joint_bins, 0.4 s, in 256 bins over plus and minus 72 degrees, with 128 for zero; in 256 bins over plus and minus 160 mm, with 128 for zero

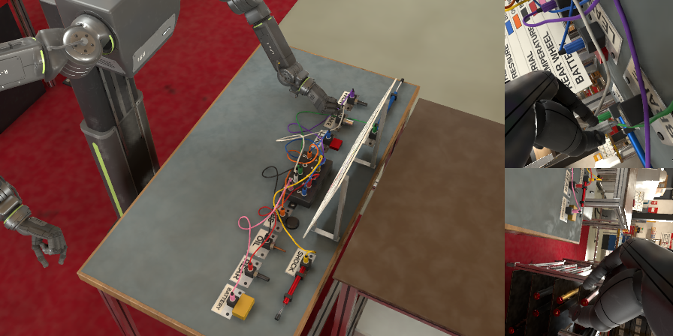R joints 50 122 -130 113 -107 -42 123, 156 -554 238, 44 -55 -71, 78 62 0, 12, tips 13 22 105, 13 57 105, 6 36 62, -8 34 56, -18 33 50. L joints 20 47 -68 62 -105 -32 94, 527 374 63, 81 44 -38, -48 88 0, 1, tips 12 -29 105, 13 -48 106, 6 -37 56, -9 -35 50, -18 -34 45. Torso joints 875. Base. Camera 900 -897 1381, -31 55 -78, 89 46 -3

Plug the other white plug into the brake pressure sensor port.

128 128 128 128 128 128 128 40 128 128 128 128 128 128 128 128 128 128 128 128 128 128 128 135 135 113 129 112 128 152 0 128 128 128 128 128 128 128 128 128 128 128 128 128 128 128 128 128 128 128
